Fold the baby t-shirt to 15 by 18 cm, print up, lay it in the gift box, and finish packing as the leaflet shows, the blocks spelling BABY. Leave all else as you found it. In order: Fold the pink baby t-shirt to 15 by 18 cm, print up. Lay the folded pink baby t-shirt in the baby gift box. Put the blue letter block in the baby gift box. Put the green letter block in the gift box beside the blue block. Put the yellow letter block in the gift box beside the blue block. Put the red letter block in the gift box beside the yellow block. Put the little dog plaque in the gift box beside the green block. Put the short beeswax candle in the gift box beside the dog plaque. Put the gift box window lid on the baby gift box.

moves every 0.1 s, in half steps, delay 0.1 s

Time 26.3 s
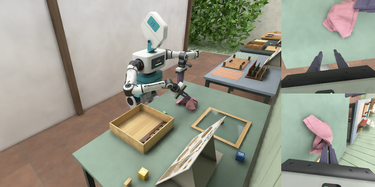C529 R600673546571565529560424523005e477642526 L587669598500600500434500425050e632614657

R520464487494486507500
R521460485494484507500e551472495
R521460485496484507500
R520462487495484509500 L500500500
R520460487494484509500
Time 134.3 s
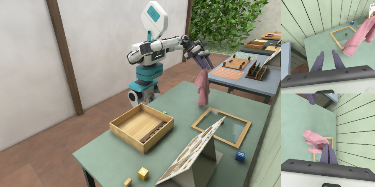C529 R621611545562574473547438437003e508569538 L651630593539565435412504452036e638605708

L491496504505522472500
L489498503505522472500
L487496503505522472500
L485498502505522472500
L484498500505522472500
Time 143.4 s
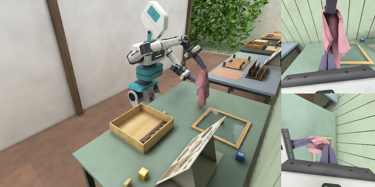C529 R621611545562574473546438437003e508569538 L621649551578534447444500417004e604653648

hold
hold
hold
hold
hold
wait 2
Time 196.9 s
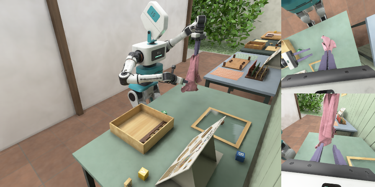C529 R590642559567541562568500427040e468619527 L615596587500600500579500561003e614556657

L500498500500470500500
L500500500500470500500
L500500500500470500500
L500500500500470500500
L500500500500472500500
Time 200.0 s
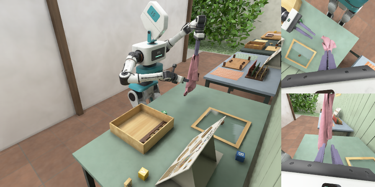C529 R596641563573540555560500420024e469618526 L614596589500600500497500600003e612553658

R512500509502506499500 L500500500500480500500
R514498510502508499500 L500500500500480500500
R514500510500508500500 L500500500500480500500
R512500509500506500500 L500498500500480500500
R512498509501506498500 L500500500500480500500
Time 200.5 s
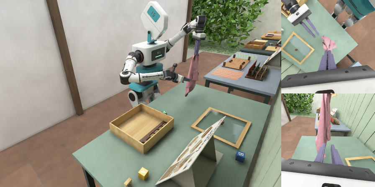C529 R599641565577539551555500417024e470617526 L614596589500600500479500598003e611552658

R514498510501506498500 L498500499500480500500e493492502
R513498512500506500500 L500500500500480500500
R514498510500508500500 L500500500500480500500
R514498508501508498500 L500500500500480500500
R511500507502506499500 L500500500500480500500
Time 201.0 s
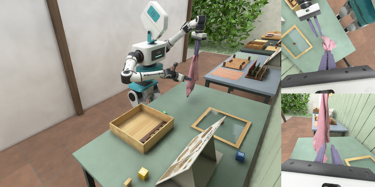C529 R603640568581537546549500413024e472616525 L614596589500600500459500591003e610551659

R509500506502504499500 L499500502500484500500
R507498506500504500500 L499498502500488500500
hold
L500500500
hold
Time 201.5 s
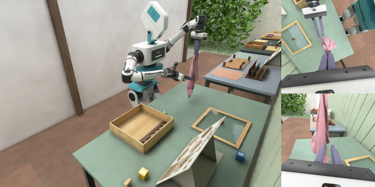C529 R604640569582537544547500412024e473615525 L613596589500600500452500588003e610551659

hold
hold
hold
hold
hold
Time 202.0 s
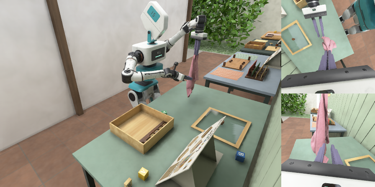C529 R604640569582537544547500412024e473615525 L613596589500600500452500588003e610551659

hold
hold
hold
R505502503
R511504507
R516504509
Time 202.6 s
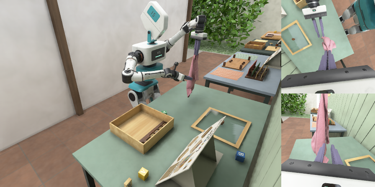C529 R605641570582537544547501412024e475615525 L613596589500600500452500588003e610551659

R519506507
R522508510
R522508510
R522506510
R523506508
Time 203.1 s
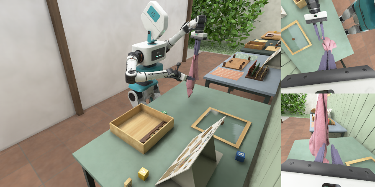C529 R611643572582537544547501412024e481616525 L613596589500600500452500588003e610551659

R520506510
R518508509e520498501
R518508511e520496501
R518508511e520498501
R514508508e516498500
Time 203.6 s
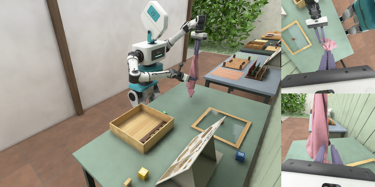C529 R617645575582537544547501412024e487615525 L613596589500600500452500588003e610550659

R511506505
hold
R502500501
hold
R500500500500500500476
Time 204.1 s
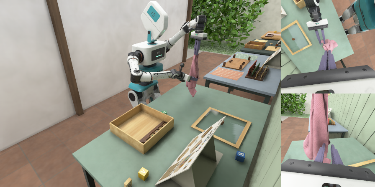C529 R618646576582537544547500412024e489615525 L613596589500600500452500588003e610551659

hold
hold
hold
hold
hold
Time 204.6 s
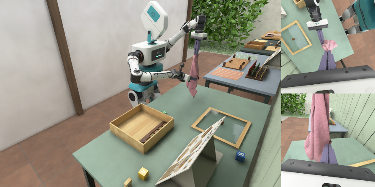C529 R618646576582537544547500412001e489615525 L613596589500600500452500588003e610551659

hold
hold
hold
hold
hold
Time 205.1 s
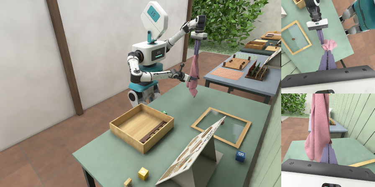C529 R618645576582537544547500412001e489615525 L613596589500600500452500588003e610551659

hold
hold
hold
hold
hold
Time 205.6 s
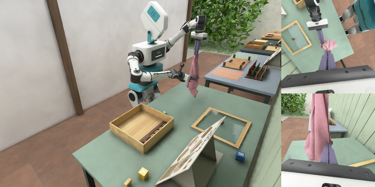C529 R618646576582537544547500412001e489615525 L613596589500600500452500588003e610551659

hold
hold
hold
hold
hold
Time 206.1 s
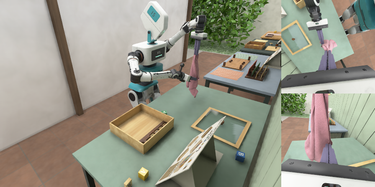C529 R618646576582537544547500412001e489615525 L613596589500600500452500588003e610551659

hold
hold
hold
hold
hold
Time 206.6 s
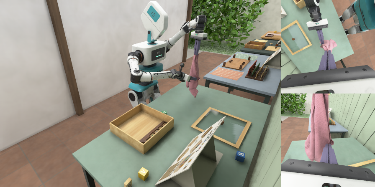C529 R618646576582537544547500412001e489615525 L613596589500600500452500588003e610551659

hold
hold
hold
hold
hold
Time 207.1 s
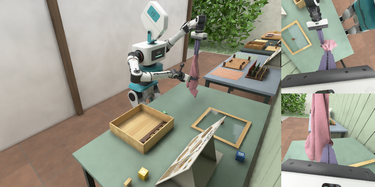C529 R618646576582537544547500412001e489615525 L613596589500600500452500588003e610551659

hold
hold
hold
hold
hold
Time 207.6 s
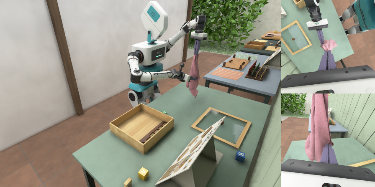C529 R618646576582537544547500412001e489615525 L613596589500600500452500588003e610551659

hold
hold
hold
hold
hold
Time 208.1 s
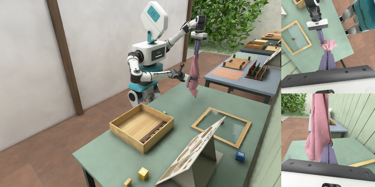C529 R618646576582537544547500412001e489615525 L613596589500600500452500588003e610551659

hold
hold
hold
hold
hold
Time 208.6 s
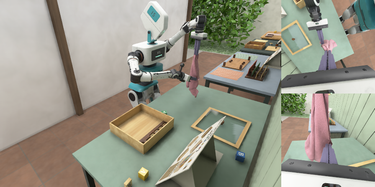C529 R618645576582537544547500412001e489615525 L613596589500600500452500588003e610551659

hold
hold
hold
R500500500500500500523
hold
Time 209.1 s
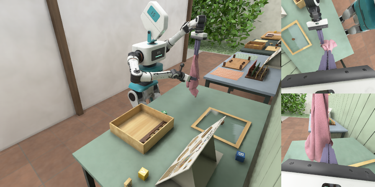C529 R618646576582537544547500412001e489615525 L613596589500600500452500588003e610551659

hold
hold
hold
hold
R499500498
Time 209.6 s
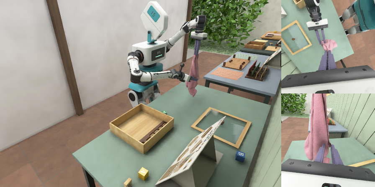C529 R618646576582537544547500412024e489615525 L613596589500600500452500588003e610551659

R490496491
R481492485
R478488482
R476488481
R476488483
